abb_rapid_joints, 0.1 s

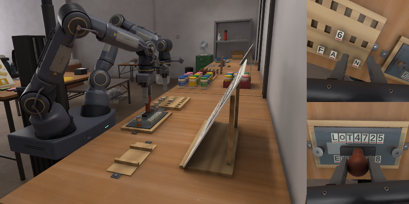R joints -29 43 22 88 -30 70 -123, 399 79 108, 0 0 -100, 8 -100 0, 38. L joints 41 13 39 105 -31 67 -154, 403 315 112, 0 0 -100, 29 -96 0, 38. Torso joints 414. Base. Camera 798 -829 361, -37 89 -26, 93 37 -4
T_ROB_R: MoveAbsJ [-28.8,42.7,21.9,87.8,-29.8,70.4,-122.7], vmax, fine, tool0;
T_ROB_R: g_MoveTo 38.0;
T_ROB_L: MoveAbsJ [41.1,13.1,38.6,104.6,-30.7,67.2,-153.9], vmax, fine, tool0;
T_ROB_L: g_MoveTo 38.0;
Set_torso [414.1];
Set_base [0.0,0.0,0.0];

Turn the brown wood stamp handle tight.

T_ROB_R: MoveAbsJ [-32.7,41.7,15.9,87.8,-25.9,69.0,-98.2], vmax, fine, tool0;
T_ROB_R: g_MoveTo 27.0;
